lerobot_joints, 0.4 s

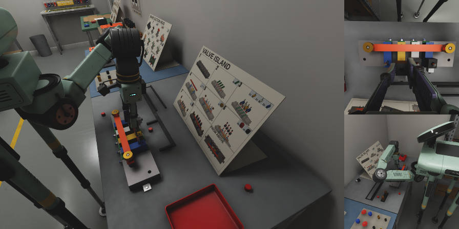R joints -46 106 58 132 48 101 85, 459 -123 139, -14 1 -99, 0 100 1, 25. Torso joints 617. Base. Camera 426 -585 517, 27 72 -64, 91 -40 -6
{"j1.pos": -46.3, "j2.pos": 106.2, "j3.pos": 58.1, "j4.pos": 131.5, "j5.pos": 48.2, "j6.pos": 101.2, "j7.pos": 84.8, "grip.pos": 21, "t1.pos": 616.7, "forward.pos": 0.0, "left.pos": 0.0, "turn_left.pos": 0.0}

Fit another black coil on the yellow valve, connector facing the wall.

{"j1.pos": -46.0, "j2.pos": 105.7, "j3.pos": 58.8, "j4.pos": 132.0, "j5.pos": 49.0, "j6.pos": 100.9, "j7.pos": 85.0, "grip.pos": 18, "t1.pos": 616.7, "forward.pos": 0.0, "left.pos": -0.1, "turn_left.pos": 0.0}
